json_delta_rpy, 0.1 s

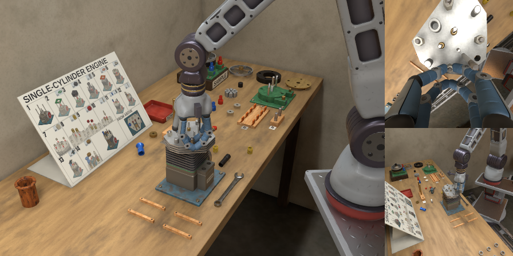R 704 -126 185, 0 0 -100, -98 -21 0, 5, tips 17 -8 145, 18 13 145, -18 5 145, -18 -4 146. Base. Camera 755 753 761, -5 -85 -52, -100 6 0

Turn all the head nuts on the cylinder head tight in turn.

{"arm": {"position": {"x": 0.7, "y": 0.2, "z": 0.0}, "rotation": {"roll": 0.2, "pitch": 0.1, "yaw": -3.2}, "grip": 0.00, "thumb": {"thumb_x": 0.0, "thumb_y": -2.5, "thumb_z": 3.5}, "index": {"index_x": -0.5, "index_y": 2.5, "index_z": 5.0}, "middle": {"middle_x": 0.0, "middle_y": 2.5, "middle_z": 5.5}, "ring": {"ring_x": 0.0, "ring_y": -2.5, "ring_z": 5.5}}}
